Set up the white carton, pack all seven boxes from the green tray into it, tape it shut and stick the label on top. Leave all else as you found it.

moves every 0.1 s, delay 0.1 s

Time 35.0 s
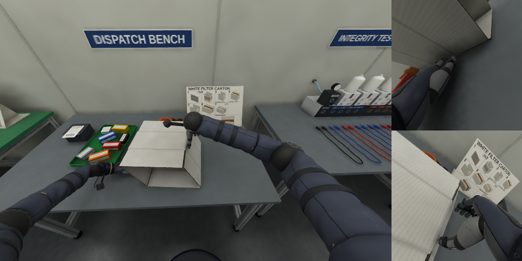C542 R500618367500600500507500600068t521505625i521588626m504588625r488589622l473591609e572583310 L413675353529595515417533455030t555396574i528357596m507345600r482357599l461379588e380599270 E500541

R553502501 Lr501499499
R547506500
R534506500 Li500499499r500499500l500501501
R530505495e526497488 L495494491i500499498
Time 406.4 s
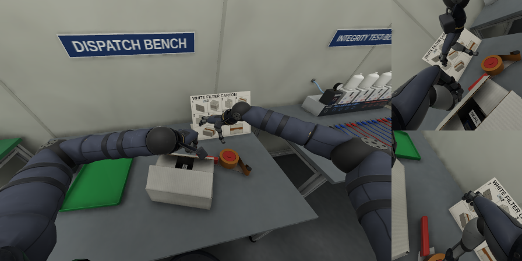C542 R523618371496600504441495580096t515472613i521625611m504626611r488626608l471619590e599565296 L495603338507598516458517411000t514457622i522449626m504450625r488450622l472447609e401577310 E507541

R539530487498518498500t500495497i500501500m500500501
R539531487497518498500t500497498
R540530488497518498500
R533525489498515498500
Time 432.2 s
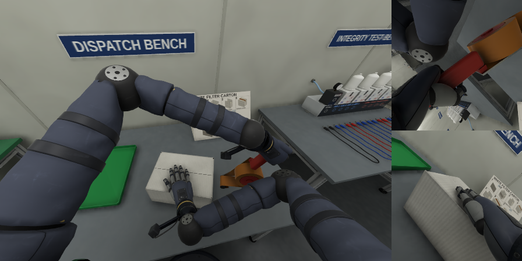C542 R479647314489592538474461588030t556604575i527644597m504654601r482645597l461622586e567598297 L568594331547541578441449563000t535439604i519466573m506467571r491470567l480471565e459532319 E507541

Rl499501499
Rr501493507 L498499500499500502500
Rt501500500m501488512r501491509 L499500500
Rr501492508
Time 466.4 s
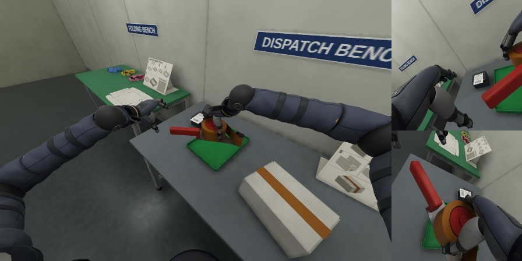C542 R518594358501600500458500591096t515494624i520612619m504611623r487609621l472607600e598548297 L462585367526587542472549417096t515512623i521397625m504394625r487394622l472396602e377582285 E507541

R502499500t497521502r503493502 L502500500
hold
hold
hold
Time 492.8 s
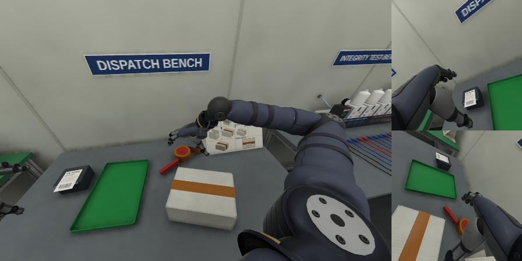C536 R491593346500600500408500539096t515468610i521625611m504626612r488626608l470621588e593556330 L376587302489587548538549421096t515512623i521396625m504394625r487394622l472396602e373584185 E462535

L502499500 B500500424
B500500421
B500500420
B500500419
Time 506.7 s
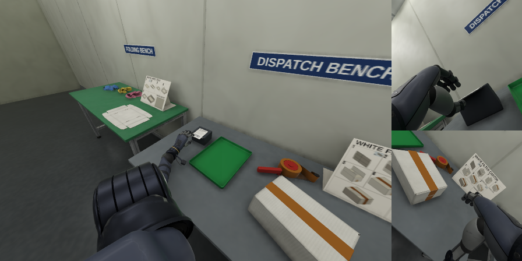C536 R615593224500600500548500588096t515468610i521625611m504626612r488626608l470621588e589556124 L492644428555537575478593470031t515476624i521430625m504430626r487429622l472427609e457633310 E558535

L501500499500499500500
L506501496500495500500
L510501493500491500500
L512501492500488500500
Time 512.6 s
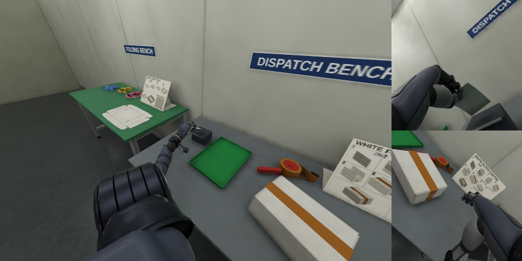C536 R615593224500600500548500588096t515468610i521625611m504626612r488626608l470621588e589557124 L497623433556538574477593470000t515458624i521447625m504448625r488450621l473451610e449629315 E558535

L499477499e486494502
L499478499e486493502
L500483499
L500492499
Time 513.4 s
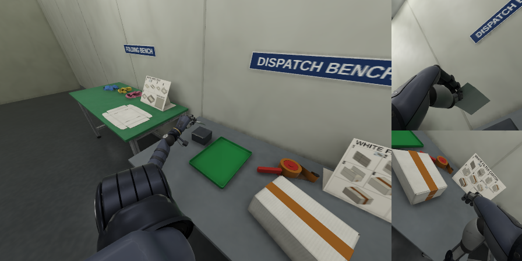C536 R615593224500600500548500588096t515468610i521625611m504626612r488626608l470621588e589556124 L497612433556538574477593470000t515458624i521447625m504448625r488450621l473451610e443626316 E558535

Rt533524509i502505497m500504500r499502500
Rt558555502i503509494m500512499r498504499l498500499
Rt559584482i504512491m500522493r497512494l495501498
Rt526596463i504510492m500520491r496513493l492501498
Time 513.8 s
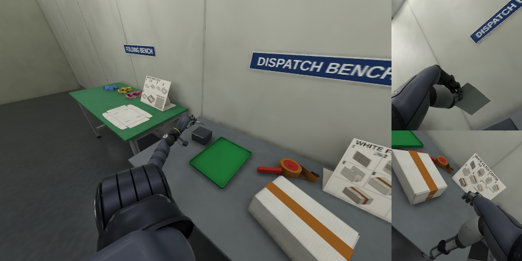C536 R615593224500600500548500588096t564505617i523633606m504636611r486630608l469621589e589556124 L497612433556538574477593470000t515458624i521447625m504448625r488450621l473451610e443626316 E558535

Rt486583460i502506494m500511494r497512492l492502496
Rt471549477i501504496r498506495
Rt477519494i501503497m500502498r499503497
Rt488506500
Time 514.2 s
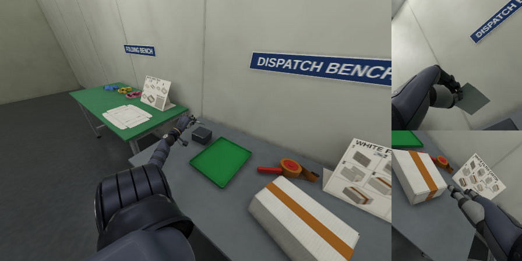C536 R615593224500600500548500588031t564600574i526642598m504652604r483644598l462620589e589556124 L497612433556538574477593470000t515458624i521447625m504448625r488450621l473451610e443626316 E558535

R499501501502500500500t494502500 L506498491500504500500
R497505503505500501500 L516495473500511502500
R496508503507501502500 L523493461499516503500e473491491
R495507503507501503500 L526491457499518503500e473489493
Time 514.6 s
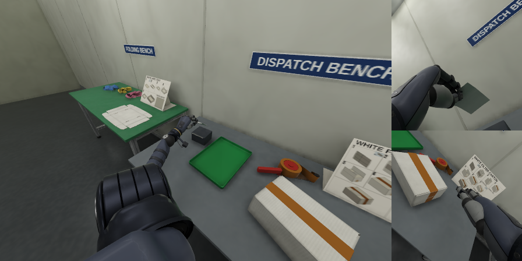C536 R614594225499600505548496588029t555604574i527643597m504653602r482645598l461620589e587557122 L502611425563539567472592473000t515458624i521447625m504448625r488450621l473451610e437624313 E558535

R495508504507501503500 L526492457499518503500e478489496
R496509505507501502500 L526492459500518503500e481489498
R496508505508501502500 L527493459500518503500e484488501
R495508505508501502500 L527492459499518503500
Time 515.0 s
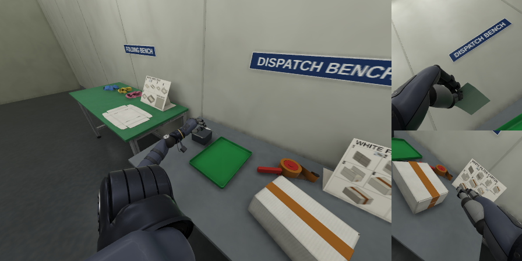C536 R612598227496599516550488586029t555604574i527643597m504653602r482645598l461620588e584558120 L514607405577543547461590481000t515458624i521447625m504448625r488450621l473451610e428619312 E558535

R495509505507501502500 L526492458499518503500
R495510505507501502500 L526491459499519503500e492488508
R494511506508502502500 L527492459499519503500e493487512
R493511507508502502500 L528492459500518503500m500507497e496488514
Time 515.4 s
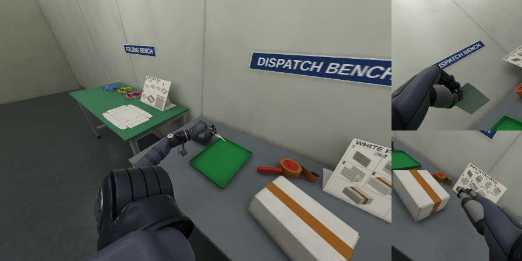C536 R610602230493596527552480583029t555604574i527643597m504653602r482645598l461621588e582559118 L526604385585547524453588492000t515458624i521447625m504448625r488450621l473451610e424614316 E558535

R493512508507502502500 L528493459499518503500e500489516
R493513508507502501500 L528493460499518503500e503489519
R492514508506501500500 L529494461499518503500e506489521
R491515509504502499500l499502497 L530494460499518502500e510489523
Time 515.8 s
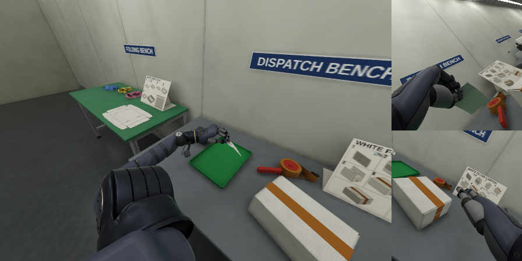C536 R606607234492592538555472579029t555604574i527643597m504653602r482645598l461621588e583560118 L539601366586552500449586505000t515458624i521447625m504449626r488450621l473451610e425609324 E558535

R490516511503503498500 L530495461499518502500
R490516512502502497500 L531496461500518503500
R490515512501502497500 L532497461500518503500e524491527
R491515511500502496500 L532497461499518503500e528492527
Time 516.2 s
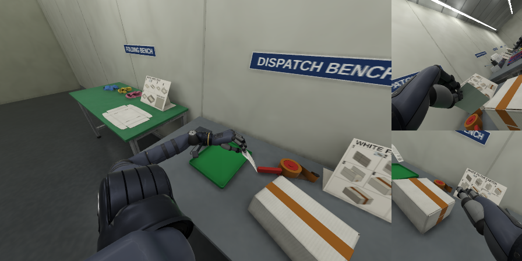C536 R602615239496591542556467576029t555604574i527643597m504653602r482645598l461620588e587564122 L552599347580555476448583519000t515458624i521447625m504449626r488450621l473451610e434605335 E558535

R491514510498502495500 L532497462499517503500e534496524
R491513510497502494500 L532496462500517503500
R491513510497502494500 L533496461500518503500
R491513510496502494500 L534497461499518503500
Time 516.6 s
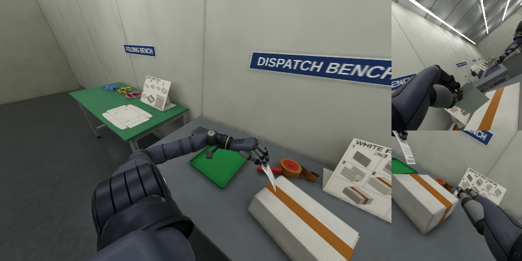C536 R598621244505592539556465575029t555604574i527643597m504653602r482645598l461620588e592570129 L566598329568559456451581532000t515458624i521447625m504449626r488450621l473451610e451604344 E558535

R492511509495501494500 L534497461499518503500
R492510508495501494500 L534496460499518503500e556506504
R492510508495501494500 L534496460499517502500e558503500
R493510508495501494500 L534497460500517502500e560502495
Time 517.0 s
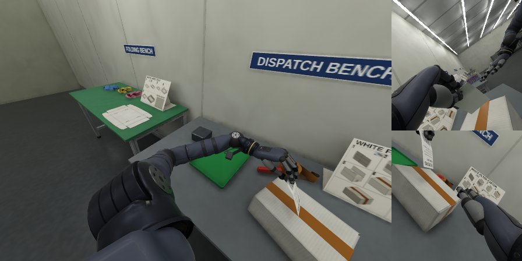C536 R595626248514594532554466577029t555604574i527643597m504653602r482645598l461620588e597576137 L580597311550561438458579544000t515458624i521447625m504449626r488450621l473451610e476607346 E558535

R495508506496501495500 L526497469500514502500e547500494
L512498485
Lt500488496m501507496
hold
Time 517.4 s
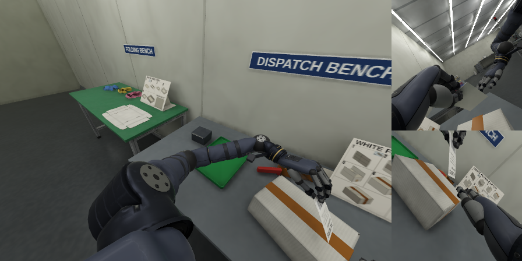C536 R593629250519594528553466577029t555604574i527643597m504653602r482645598l461621588e599580141 L588597300538562431463578550000t515458624i521447625m504449626r488450621l473451610e488607344 E558535

hold
hold
hold
R501502500 L501500501
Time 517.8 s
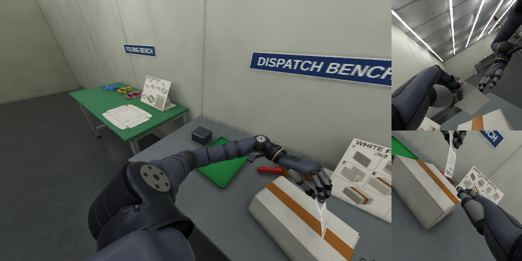C536 R594628250519594528553466578029t555604574i527643597m504653602r482645598l461621588e599580141 L588596300538562431463579550000t515458624i521447625m504449625r488450621l473451610e488607344 E558535

hold
hold
hold
L500508500
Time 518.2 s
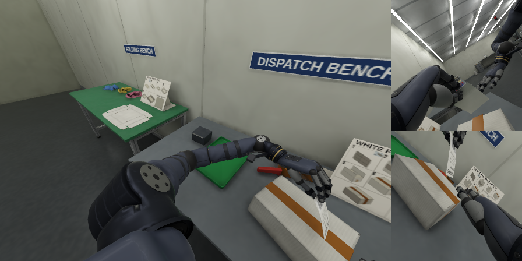C536 R594629250519594528553466578029t555604574i527643597m504653602r482645598l461621588e599580141 L588596300538562431463579550000t515458624i521447625m504449625r488450621l473451610e488607344 E558535

L500517501
L500520502
L501519502500499500500
L500519501
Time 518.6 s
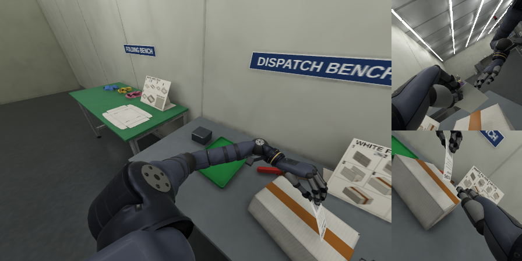C536 R594629250519594528553466578029t555604574i527643597m504653602r482645598l461621588e599580141 L589603301538561431463579550000t515458624i521447625m504449625r488450621l473451610e487610342 E558535

L499517500
L499517501
L499517502
L497517506
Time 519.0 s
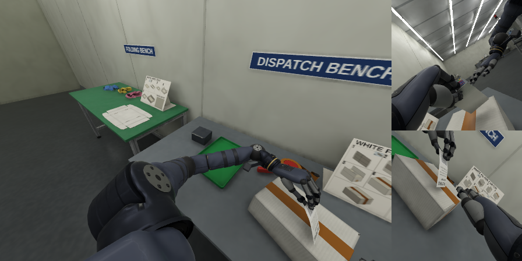C536 R594629250519594528553466578029t555604574i527643597m504653602r482645598l461621588e599580141 L588611301539562431463579549000t515458624i521447625m504449625r488450621l473451610e487613339 E558535

L494517510
L492517512e493500501
R498501503 L493517512
R489507519500499500500 L494519510
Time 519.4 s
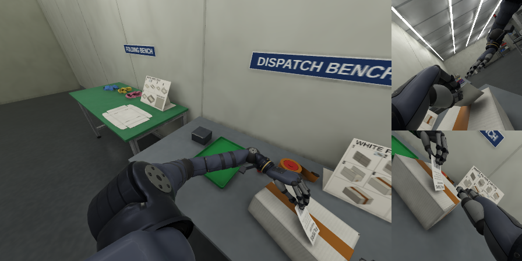C536 R594629250519594528553466577029t555604574i527643597m504653602r482645598l460621588e599580142 L586619306539562431463579549000t515458624i521447625m504449625r488450621l473451610e484614339 E558535

R480514536e514527548 L495519508
R476517544e512531559 L496518507
R475516544e505531557 L497515506
R478514535e499526546 L498508502
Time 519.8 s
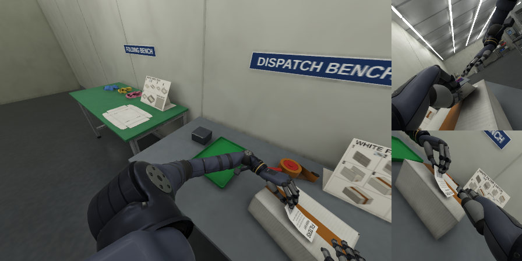C536 R585635265519594528553466578029t555604574i527643597m504653602r482645598l460621587e604593165 L583627309539561431463579549000t515458624i521447625m504449625r488450621l473451610e483616337 E558535

R484511525l500500499e497518533
R487511521e496515527
R488512520l500500499e495514524
R491516513l499503496e494512514
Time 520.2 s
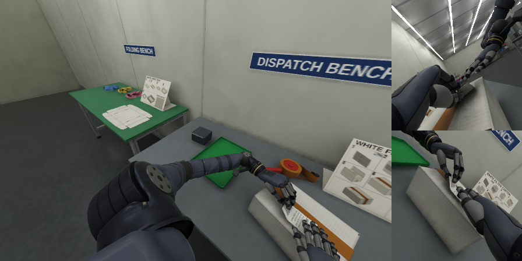C536 R578641277519594528553466578029t555604574i527643597m504653602r482645598l461620589e602600179 L583628309539562431463579549000t515458625i521447625m504449625r488450621l473451610e483616338 E558535

R496520505 L500500501
R499522500
R500521499
R500516499i499499502 Lt500487495i500504498
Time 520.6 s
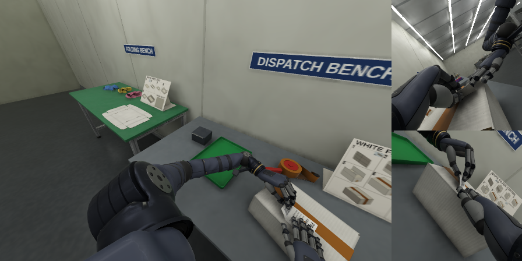C536 R577648280520593530552464578032t555604574i528646594m504656599r482646596l460621587e599605179 L583629309539562432463578550000t515460625i521448624m504449625r488450621l473451610e483616338 E558535

Rl500501498
Ri499496505m501497504r500496504
Rr501496505l500500499
Ri499495506m501496505l500500499 Lt501490496i500502499m500506497
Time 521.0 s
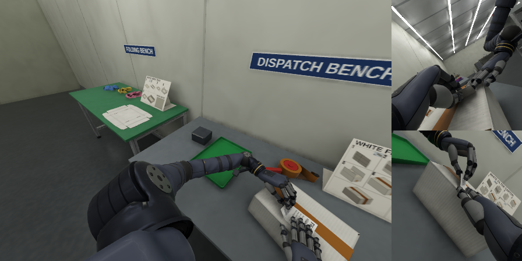C536 R577649281522592531552462577033t555604574i527647592m504657597r482648594l460623585e599606179 L584629309539562432463578550000t515460625i521448624m504449625r488449622l473450610e484616338 E558535

Ri499494507m501495506l500500499 Lt500496499i500501500m500502499r500501500
Rm501494507r501494507l500500498 Lt500501500i500499500m500499500r500499500l500499500
Ri499493508m501494507l500500498 Lt500502500i500498500m500498500r500497500l500497500
Rm501494507r501493507l500500498 Lt500503500i500496500m500496500r500496500l500496500
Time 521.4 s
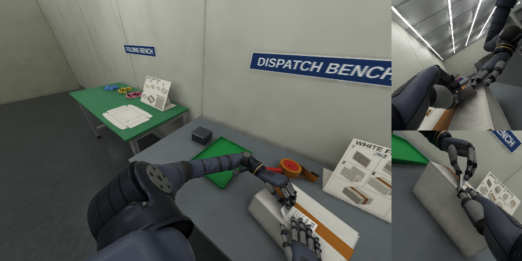C536 R577649281522592532552461577032t555604574i527646593m504656598r482647595l460623585e599606179 L584629309539562432463578550000t515463625i521447624m504448625r488448622l473449610e484616338 E558535

Ri499494508m501494508r501493508l500500497 Lt500503499i500495500m500495500r500495500l500495500
Ri499493508l500501496 Lt500508499i500490501m500489500r500490500l500485500
Ri499492509m502492510 Lt500508499i500493501r500492500l500487500
Rm502493508r501492508l500501500 Lr500493500l500492500
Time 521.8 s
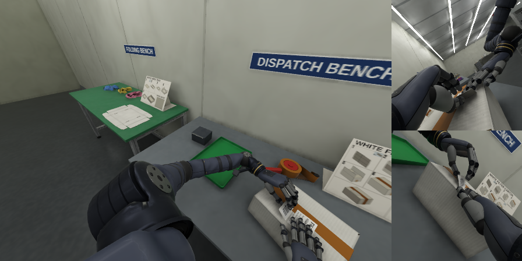C536 R577649281522592532551461576032t555604574i527645595m504656599r482647595l460624582e599606179 L584629309539562431463579549018t514471625i521438625m504438625r488439622l473436610e483616338 E558535

Ri499492509r501492509l500502500 Lt501502499i500499500
Ri499491509l500500502 Li500499500
Rm501493508l500498503 L499498503t501500499
Ri499491509m501492508 L497497506t501499500
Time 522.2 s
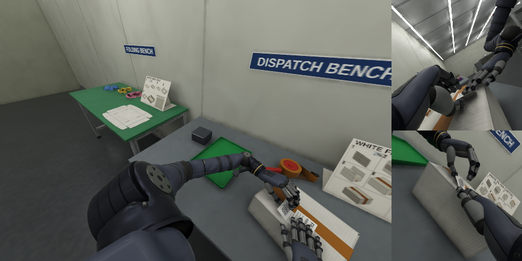C536 R577649281522592532551461576031t555604574i527644596m504655600r482646597l460624584e599606179 L584628309539562431463579549022t515474624i521437625m504436625r488435622l473434610e483616338 E558535

Ri498491509m501492508l500499501 L494496511t501497500
Rm501491509r500492508 L492497516
Ri497491509 L490498519t500496499
R502511496495501504500i496491509m498491510 L488496523t499496499
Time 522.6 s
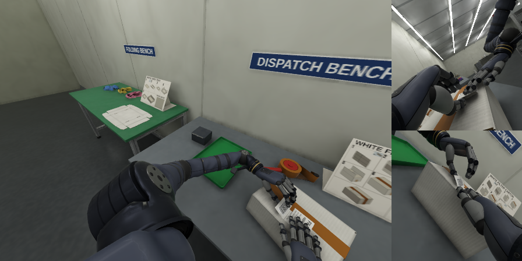C536 R576649281522592533550461577030t555604574i529644596m508654601r485645597l460623585e599606179 L581628313539561431463579549021t516473625i521437625m504436625r488435622l473434610e482615338 E558535

Ri496491510r497492508 L481488534t499496499
Rm496491510r496492508 L476479544t499495499e484482517
Ri496491509 L477468541t499496499e485478520
R503512495i495491509m495491509r496493507 L482462531t499500500e488479517
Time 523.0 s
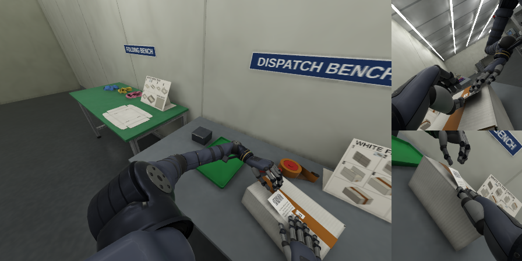C536 R577648281522592533549461578030t555604574i527643597m506654602r484644598l460623585e600605178 L573619328540561432463579549017t515468624i521437625m504436625r488435622l473434610e477609344 E558535

Rm496491509r496493507 L487460524t500501500e491481514
Rm496491509 L490461521e494482512
R504512494r496494506 L494477512
Rm495490509 L499493504
